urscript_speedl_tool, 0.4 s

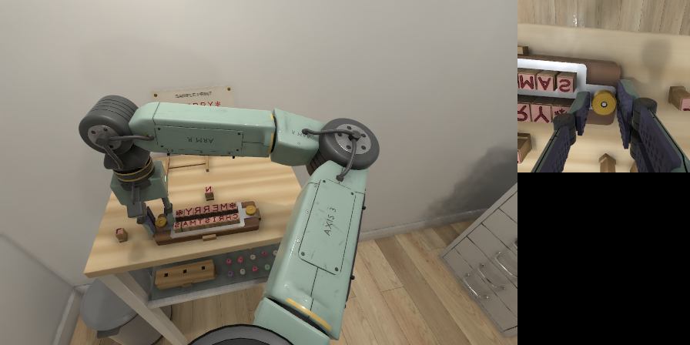R -221 433 307, -1 100 0, -96 -1 -26, 29. Base. Camera 476, 0 68 73, 100 0 0

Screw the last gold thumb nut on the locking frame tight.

speedl(in_tool([0.001, 0.000, -0.001, 0.00, 0.01, -1.65]), a=5)
rq_move(193)
set_base([0.000, 0.000, 0.000])
